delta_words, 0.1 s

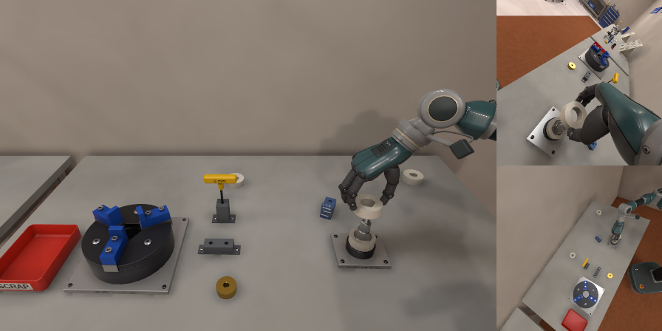R 242 423 500, 0 100 0, -99 0 -10, 52, tips 15 12 124, 23 80 125, 6 78 125, -10 42 56, -22 41 51. Base. Camera 590, -1 55 84, 100 2 0

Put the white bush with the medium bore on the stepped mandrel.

R right 12 down 9 away 10 ccw 11 close 15t501515498i499493499m500492498r500500500l500500500 B500500500
